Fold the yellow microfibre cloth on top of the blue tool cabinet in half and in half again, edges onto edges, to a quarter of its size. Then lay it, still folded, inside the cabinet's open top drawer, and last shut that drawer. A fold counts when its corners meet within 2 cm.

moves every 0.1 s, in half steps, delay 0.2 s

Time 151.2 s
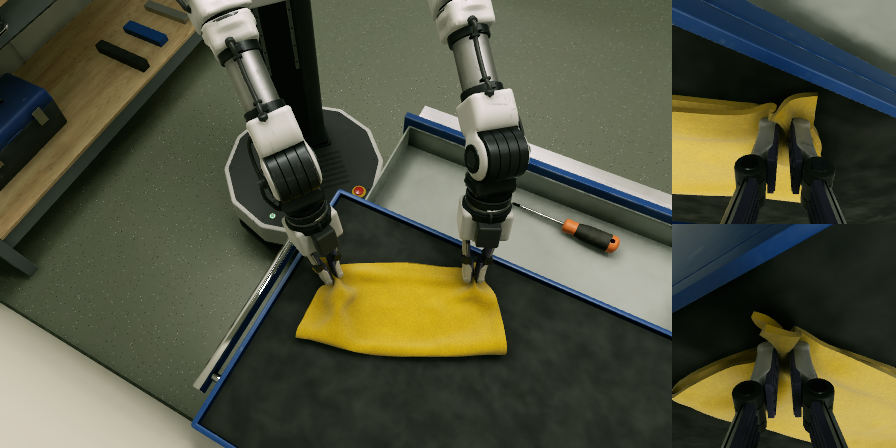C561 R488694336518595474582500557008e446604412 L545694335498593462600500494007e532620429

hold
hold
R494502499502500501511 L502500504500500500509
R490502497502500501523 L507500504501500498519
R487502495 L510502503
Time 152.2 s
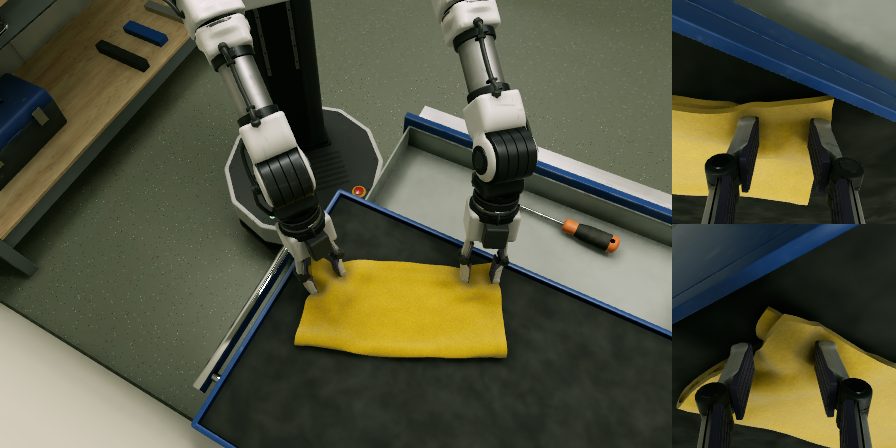C561 R485695334517595475582500557043e445605411 L548695334498593463600500494035e534621429

R498480503 L498482503
R499464502 L498466503
R499468502 L497468505
hold
hold
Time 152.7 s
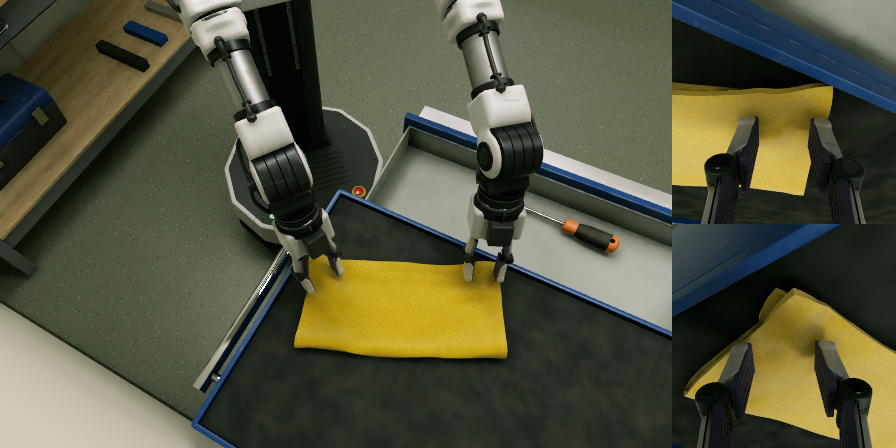C561 R485691334517595475582500557042e444603411 L549691334498593463600500494035e534620430

hold
hold
hold
R497474505 L490484506
R494450506498500499500 L481472505500500500506
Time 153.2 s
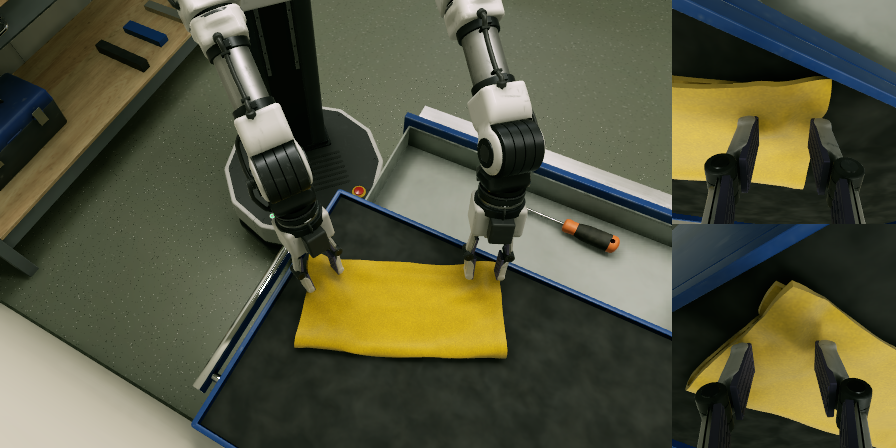C561 R485690334517595475582500557042e444602411 L549690334498593463600500494035e534619430

R477430517 L457466498497500501500
R454428531498500496500 L435470488494498499513
R433432545496500495500 L415480479491496499500
R419440553493500496500 L405488473490494501513
R413446556493500496500 L401496471487494502500
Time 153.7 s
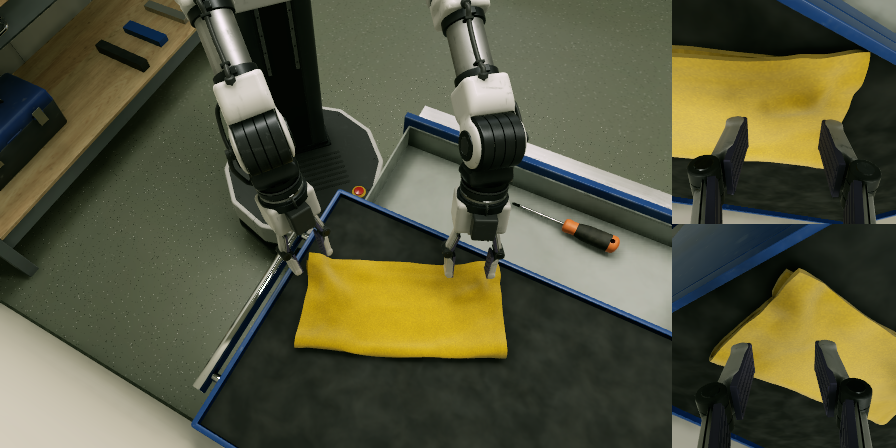C561 R479677337519594473583500557042e441592416 L540685332498592461600499495051e530615430

R415448555495500497500 L407502472487494502500
R426456550 L422516483
R439464541500500500500 L440528491496500500500
R458478529 L462532499
R475486520 L477526503
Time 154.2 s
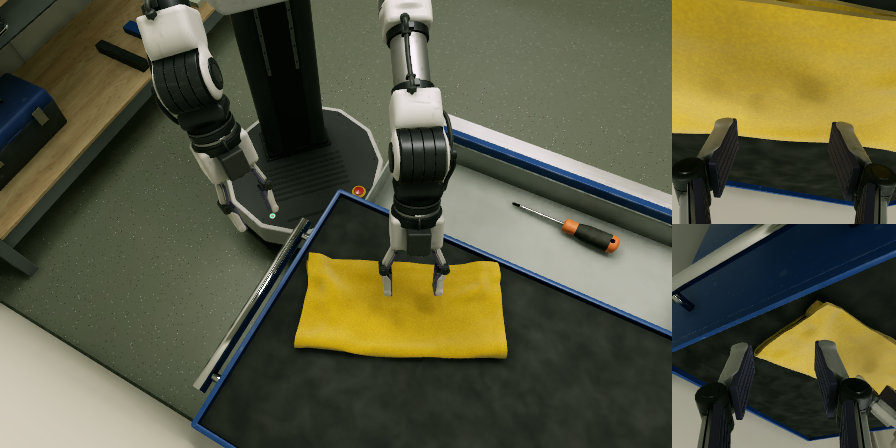C561 R459665349522592468582500557042e430570428 L518686325500589454600500499063e517619428

R489494512 L492514507
hold
hold
hold
hold
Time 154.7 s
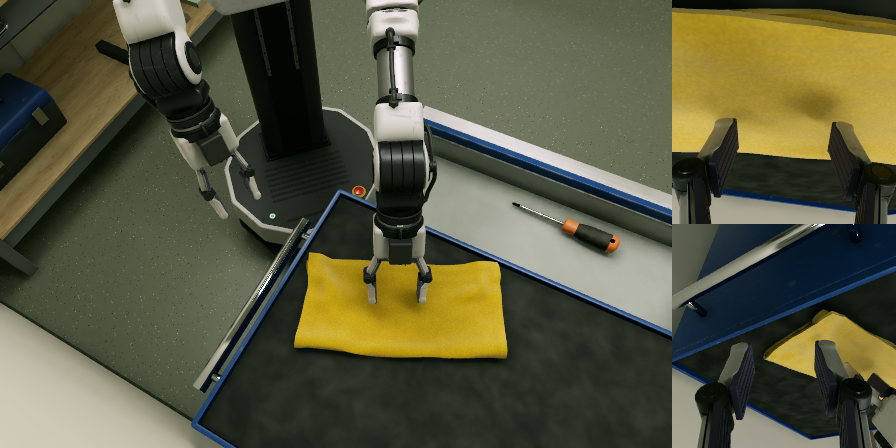C561 R455662352522592469582500557042e425565432 L514690324500588453600500499063e514623427

L500498504
hold
R502498501
hold
hold
hold
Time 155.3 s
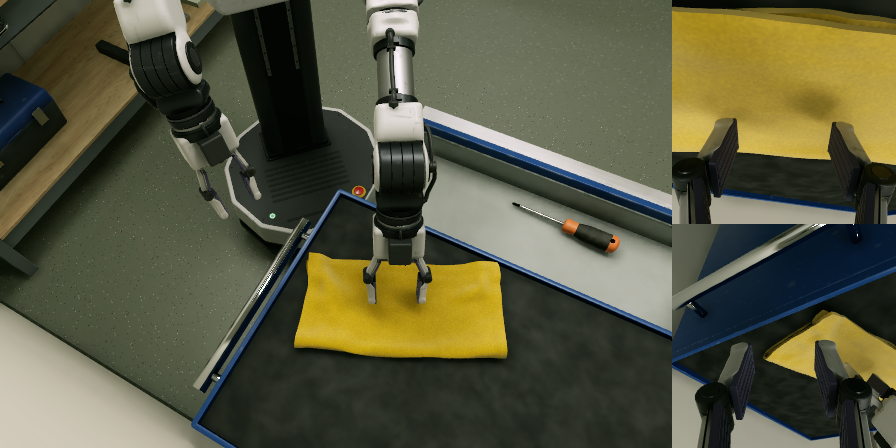C561 R455662352522593469582500557042e425566432 L514690324500588453600500499063e514623427

L500500507
L500504507
L502508508
L503510506
L503510506
L501510505499500502500
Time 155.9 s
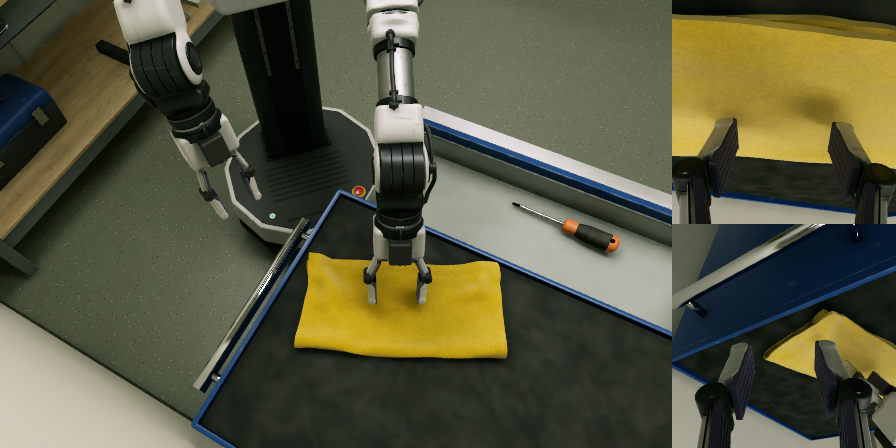C561 R455662352522593469582500557042e425566432 L514692325500588453600500499063e514624427

L501512505
L501512505
L499510506
L499510506
L499512506
